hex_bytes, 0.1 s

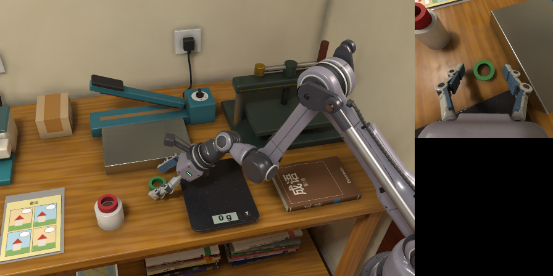R -107 837 761, -72 69 11, 15 0 99, 82. Camera 861, 1 67 74, 100 -2 0

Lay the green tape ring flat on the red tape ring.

8008008008008008009B9
